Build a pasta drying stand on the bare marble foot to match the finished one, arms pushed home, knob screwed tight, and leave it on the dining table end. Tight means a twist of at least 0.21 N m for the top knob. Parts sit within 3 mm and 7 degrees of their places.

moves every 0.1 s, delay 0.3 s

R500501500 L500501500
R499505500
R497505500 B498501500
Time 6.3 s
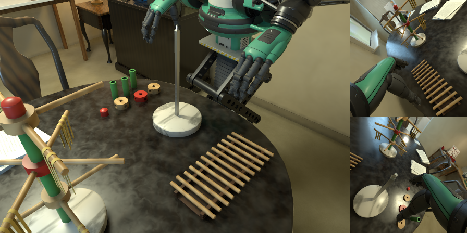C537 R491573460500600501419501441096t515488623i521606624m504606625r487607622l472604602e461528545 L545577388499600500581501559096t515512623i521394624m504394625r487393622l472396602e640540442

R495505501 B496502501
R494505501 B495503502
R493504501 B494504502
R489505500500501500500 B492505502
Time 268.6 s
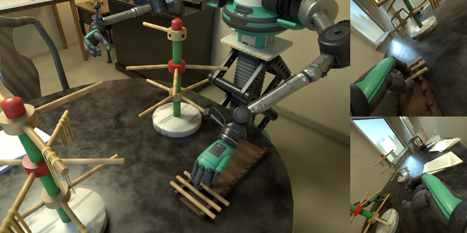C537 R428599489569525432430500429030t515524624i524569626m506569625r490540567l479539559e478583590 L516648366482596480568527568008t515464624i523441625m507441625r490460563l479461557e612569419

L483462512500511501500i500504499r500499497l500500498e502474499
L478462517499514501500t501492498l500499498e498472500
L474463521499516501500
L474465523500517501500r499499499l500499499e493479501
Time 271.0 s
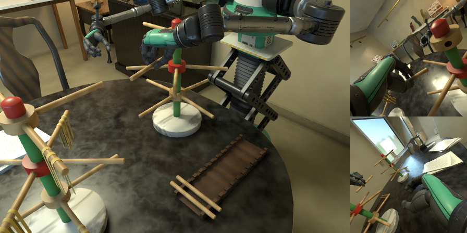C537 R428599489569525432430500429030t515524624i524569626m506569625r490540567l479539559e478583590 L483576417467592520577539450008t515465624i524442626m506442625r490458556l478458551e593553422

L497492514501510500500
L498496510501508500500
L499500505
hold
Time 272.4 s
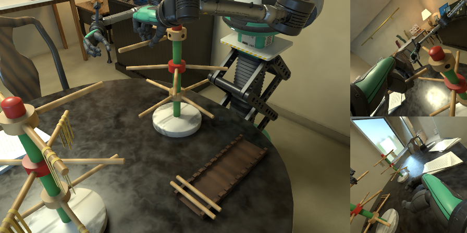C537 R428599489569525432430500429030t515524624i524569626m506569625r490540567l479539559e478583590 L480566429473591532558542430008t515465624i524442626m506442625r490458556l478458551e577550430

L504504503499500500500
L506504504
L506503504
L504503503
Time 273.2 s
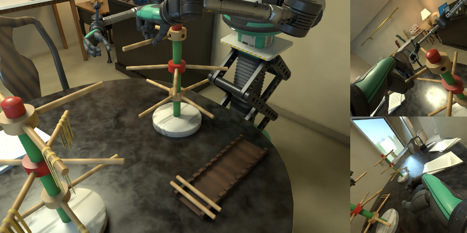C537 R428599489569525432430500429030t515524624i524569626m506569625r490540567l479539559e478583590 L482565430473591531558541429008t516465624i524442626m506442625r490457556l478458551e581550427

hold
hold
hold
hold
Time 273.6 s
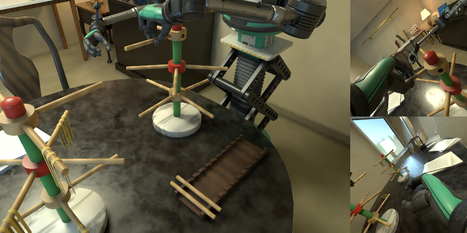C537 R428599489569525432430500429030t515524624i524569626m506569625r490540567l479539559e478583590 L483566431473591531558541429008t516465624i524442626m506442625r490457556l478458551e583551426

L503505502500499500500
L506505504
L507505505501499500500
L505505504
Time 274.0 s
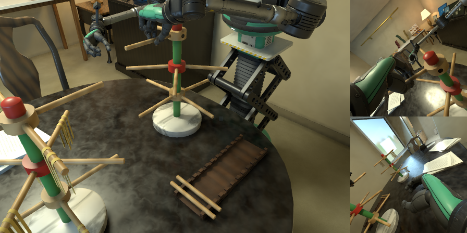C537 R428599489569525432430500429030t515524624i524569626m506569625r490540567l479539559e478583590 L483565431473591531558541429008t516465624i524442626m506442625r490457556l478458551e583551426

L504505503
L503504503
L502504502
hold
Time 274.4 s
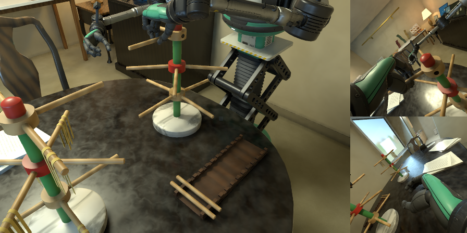C537 R428599489569525432430500429030t515524624i524569626m506569625r490540567l479539559e478583590 L486566433473591531559541431008t516465624i524442626m506442625r490457556l478458551e587552424

hold
Lt501494499m500503499
Lt500498500i500501500m500501500
L501504501t500501500i500499500m500499500
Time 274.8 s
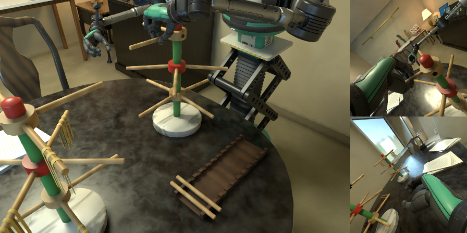C537 R428599489569525432430500429030t515524624i524569626m506569625r490540567l479539559e478583590 L486566433473591531559541431008t515465624i524442626m506442625r490457556l478458551e589552424

Li500498500m500499500
L501504500t501501500i500498500m500498500
Lt501502500i500497500m500497500
Lt500506500i500493500m500494500r500501501l500501501
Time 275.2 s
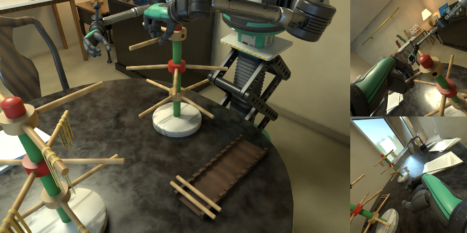C537 R428599489569525432430500429030t515524624i524569626m506569625r490540567l479539559e478583590 L486566434473591531559541431010t515467624i524441626m507441625r490457556l478458551e589552424

Li500493500m500493500r500500503
Lt500504500r500501504l501502505
L501502500t500502500r500502507l501501504
L503496498l501501506
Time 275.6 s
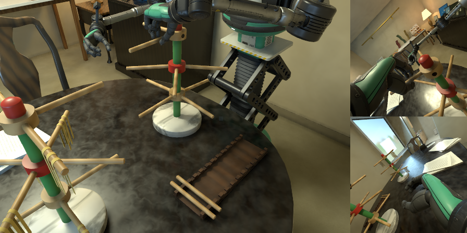C537 R428599489569525432430500429030t515524624i524569626m506569625r490540567l479539559e478583590 L486565433473591531559541431019t515470624i524436626m507436625r490458557l478459551e589552424

L505489495t500496500i499505500m500504500r500501505l500501505
L507485492500498500500i499503499m500502499
L509485488500495499500t500492499i499505499m500503499r500500499l500500499
L513492480499490499500t500501500i500501500m500501500r500500501l501500500
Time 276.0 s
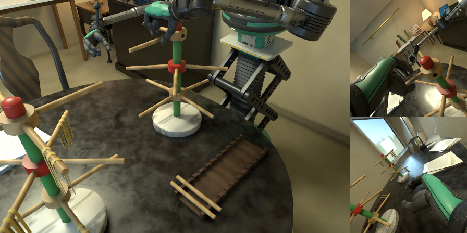C537 R428599489569525432430500429030t515524624i524569626m506569625r490540567l479539559e478583590 L487563433473591531559542431025t515473624i524433626m507433625r490460564l479461557e589551424

L516501472499486499500t500498499i500503500m500502500r500500499
L518513466499483499500t500502500i501500500r500500501
L518522464499481499500t500498500i500501500
L517529465499481498500t500495499i500502499m500502499r500500498l500499498
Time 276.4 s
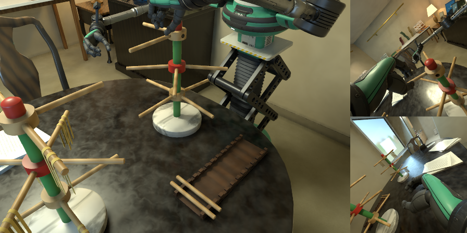C537 R428599489569525432430500429030t515524624i524569626m506569625r490540567l479539559e478583590 L491557426470591527566540437016t515468624i523437625m507436625r490460565l479461559e593548423

L515533468499481498500t500493498i499503499m500502499r500500497l500500497e530506495
L513536470499481498500t500502501i500499500m500500501r500500501l500500501e529507497
L512538471499481499500r500500502l500500502e526507498
L511541473499482499500l500500502e525507500
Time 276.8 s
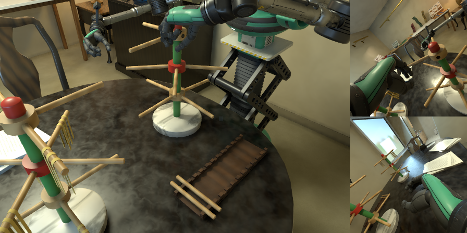C537 R428599489569525432430500429030t515524624i524569626m506569625r490540567l479539559e478583590 L498564411466593518582538456011t515465623i524440625m507438624r490460564l479461558e606551419

L510541475499482499500r500500501l500500501
L509542477499481498500t500501500
L508543478500481498500
L507543479500481498500
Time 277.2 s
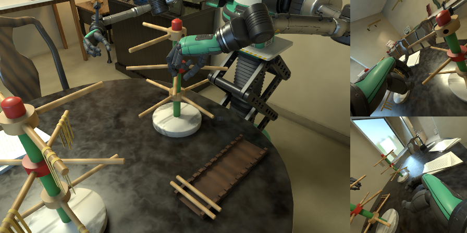C537 R428599489569525432430500429030t515524624i524569626m506569625r490540567l479539559e478583590 L503579398465593507591536480015t515468624i524438625m507438625r490460566l479461559e617554419

L506544480500481498500
L506543480499481499500
L506544480499481499500e501500500
L506543479500481498500e497498500
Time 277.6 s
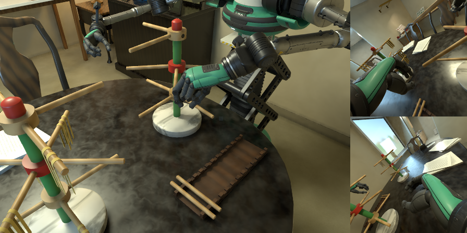C537 R428599489569525432430500429030t515524624i524569626m506569625r490540567l479539559e478583590 L506595388467594498594533506016t515468624i524438625m507438625r490460566l479461560e623557419

L506543478500481498500
L507543477500481498500
L508544477500481498500
L508544475500481498500
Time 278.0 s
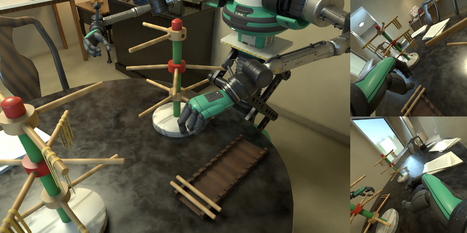C537 R428599489569525432430500429030t515524624i524569626m506569625r490540567l479539559e478583590 L509612379471595490590531532016t515469624i524438625m507438625r490460566l479461560e624558419

L508543474501482499500
L508538477500484499500
L507532481500487499500
L505526486500491499500
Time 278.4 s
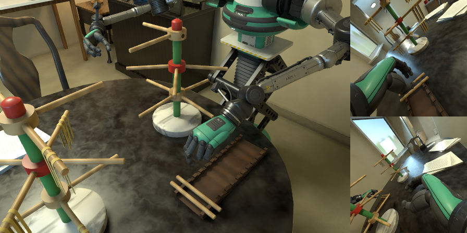C537 R428599489569525432430500429030t515524624i524569626m506569625r490540567l479539559e478583590 L513629369477596484579528555016t515469624i524438625m507438625r490460566l479461560e620563419

L503520491500494499500
L502512495
L500507498499498500500
hold
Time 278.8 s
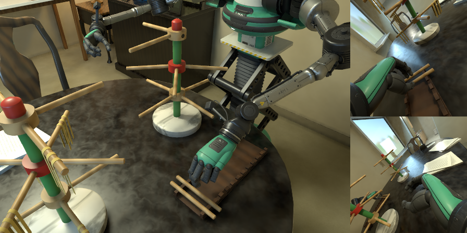C537 R428599489569525432430500429030t515524624i524569626m506569625r490540567l479539559e478583590 L515640362481596482569526567016t515469624i524438625m507438625r490460566l479461560e615570419

L500505501500500500500
hold
hold
L499511498
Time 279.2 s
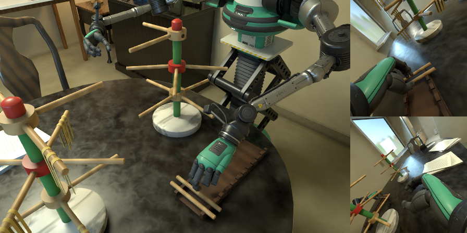C537 R428599489569525432430500429030t515524624i524569626m506569625r490540567l479539559e478583590 L515641361482596481568527569016t515469624i524438625m507438625r490460566l479461560e614571420

L498519496
L497522497
L497519497t500497500i500501500m500503500e490505502
L498514497t500495500i500504500m500505500e492502501
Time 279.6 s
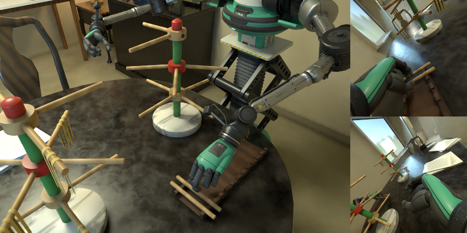C537 R428599489569525432430500429030t515524624i524569626m506569625r490540567l479539559e478583590 L515643361481596481568526568016t515469624i524438625m507438625r490460566l479461560e613571420

L498508497t500495500m500506500
Lt500495500i500504500m500506500
Lt500499499i500499500m500501499
Lt500494498i500501500m499503498r500500499l500500499
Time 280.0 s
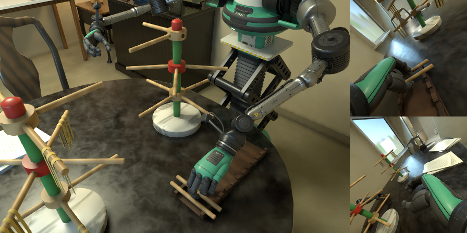C537 R428599489569525432430500429030t515524624i524569626m506569625r490540567l479539559e478583590 L514648359481596481568526568010t515466625i524440625m507441626r490460566l479461560e609574421

L500505500t501489496i499503499m499505497r500500497l500500497
Lt501487496i499505498m499506497l501500497
Lr500500497
Lm500507497r500500497l501499497
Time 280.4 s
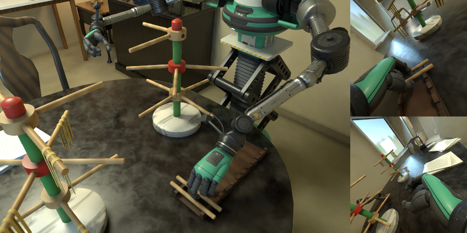C537 R428599489569525432430500429030t515524624i524569626m506569625r490540567l479539559e478583590 L514648359481596481568527568009t515465624i524441625m506442626r490460566l479461559e608574421

Lr500500497
L500499500t501490497m500506498r500500497l500500498
L500490501500501500500r500500497l500500498
L501480506500505500500t501491497i499503499l500500498
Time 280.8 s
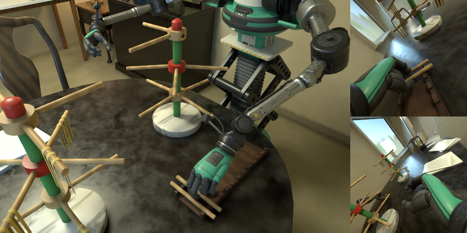C537 R428599489569525432430500429030t515524624i524569626m506569625r490540567l479539559e478583590 L514648359481596481568527568007t515464624i523442625m506442625r490460562l479460555e608574421

L504472514500511499500r500499498l500499498
L506467523501516499500m499505497
L507466531501519499500r499499499l500499499
L507467536501520499500m500505498r499499499l500499499e528474500
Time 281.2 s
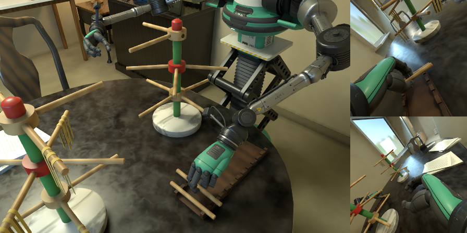C537 R428599489569525432430500429030t515524624i524569626m506569625r490540567l479539559e478583590 L514641361481596482571527565007t515464624i523441625m507442626r490460558l479460553e611571420

L507468538501520498500t500492498i500504499
L507469539502520498500r500499499
L507470541502520498500
L507470541501521499500
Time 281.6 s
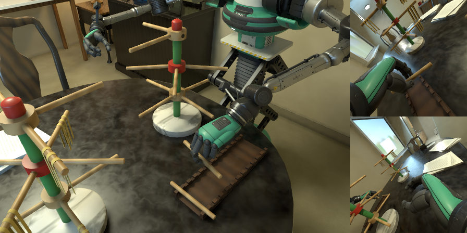C537 R428599489569525432430500429030t515524624i524569626m506569625r490540567l479539559e478583590 L517625374478597487586525544007t515464624i523441625m506442625r490459557l478459551e622561419

L507472542501521499500
L507472542501520498500
L507473543501520498500
L507473544501520498500
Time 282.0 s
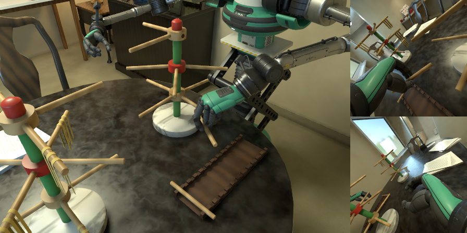C537 R428599489569525432430500429030t515524624i524569626m506569625r490540567l479539559e478583590 L520610390478597494596523517008t515465624i524441625m507442626r490458556l478459551e633556420

L508473545501520498500
L507474546501520498500
L507474547501520498500
L507475547500520498500e497491499
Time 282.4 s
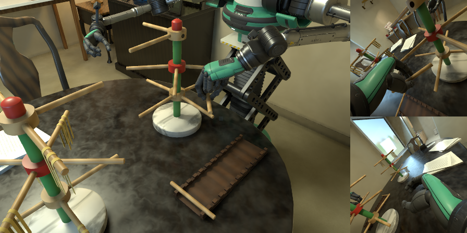C537 R428599489569525432430500429030t515524624i524569626m506569625r490540567l479539559e478583590 L523597409479598500597520490008t515465624i524441625m507442626r490458556l478459551e638555422

L507475548500520498500e495489499
L506476549500520498500
L504477550500519499500
L502479550500519499500
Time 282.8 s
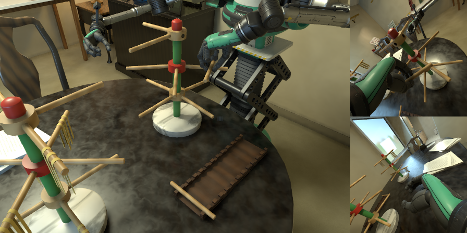C537 R428599489569525432430500429030t515524624i524569626m506569625r490540567l479539559e478583590 L526584428483598505591518463008t515465624i524441625m507442626r490458556l478459551e639552422

L498480548500519498500
L495484542500517498500
L492488533500514499500
L492492523500511500500e478490499
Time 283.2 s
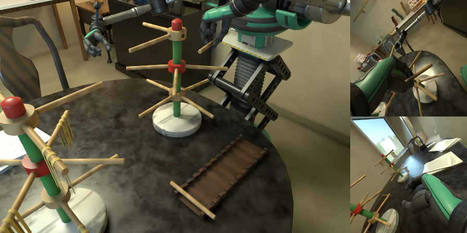C537 R428599489569525432430500429030t515524624i524569626m506569625r490540567l479539559e478583590 L527573449486599508578516439008t515465624i524441625m507442626r490458556l478459551e634548421

L492496516500508500500e483490500
L495500510500505500500
L498503504
L499504500501501500500
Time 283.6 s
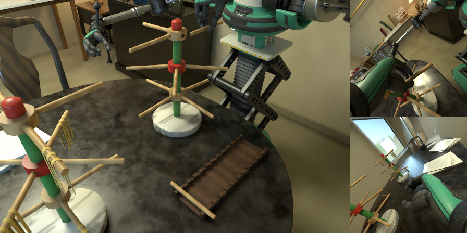C537 R428599489569525432430500429030t515524624i524569626m506569625r490540567l479539559e478583590 L525567462489599510566515426008t515465624i524441625m507442626r490458556l478459551e624544420

hold
L500504500500500500500
L499504500499501500500
L498505499499503500500
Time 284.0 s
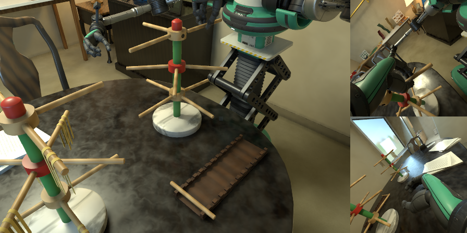C537 R428599489569525432430500429030t515524624i524569626m506569625r490540567l479539559e478583590 L523566464490599511562515423008t515465624i524441625m507442626r490458556l478459551e620542420

L496505498500504501500
L496505497500503501500
L496505497
L497505497
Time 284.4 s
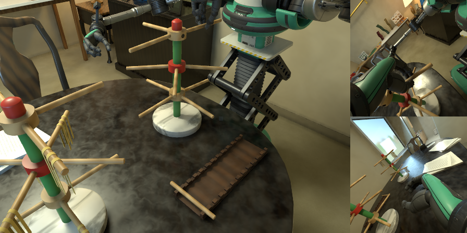C537 R428599489569525432430500429030t515524624i524569626m506569625r490540567l479539559e478583590 L523566464490599510560514421008t515465624i524441625m507442626r490458556l478459551e619542420

L497504497
L497504497
hold
L499505500
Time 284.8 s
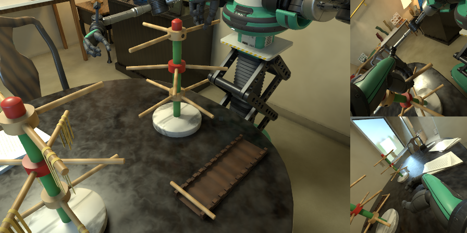C537 R428599489569525432430500429030t515524624i524569626m506569625r490540567l479539559e478583590 L521566462490599510558515420008t515465624i524441625m507442626r490458556l478459551e618543420

hold
hold
hold
L497505498500499500500
L494505497500498500500
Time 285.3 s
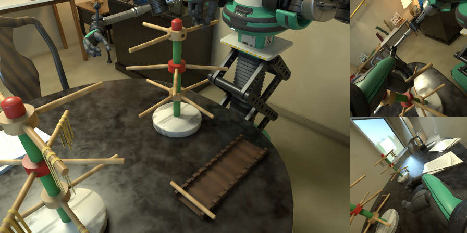C537 R428599489569525432430500429030t515524624i524569626m506569625r490540567l479539559e478583590 L520566462489599510558515420008t515465624i524441625m507442626r490458556l478459551e617543420

L493505497499497500500
L494504497
L496504497500499500500
L497505498
hold
